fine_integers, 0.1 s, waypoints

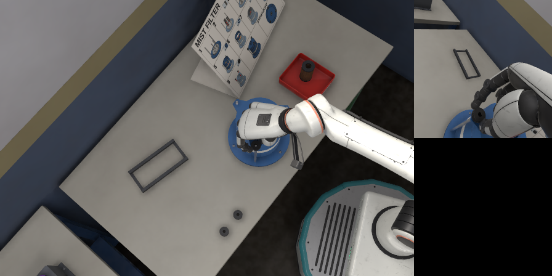R 562 -86 1055, 0 0 -100, 100 3 0, 0, tips 5 53 176, 39 82 178, 9 63 99, -14 59 87, -30 57 79. Camera 474 298 2308, 18 -27 -95, -95 -29 -9
56232,-8604,105479,21826,22583,63,0,455,5257,17578,3947,8155,17757,882,6283,9869,-1383,5928,8747,-3024,5693,7895

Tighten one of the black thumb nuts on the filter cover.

56233,-8604,105493,21824,22579,60,0,1639,5756,17428,3171,7540,17516,883,6275,9690,-1389,5928,8692,-2990,5692,7901
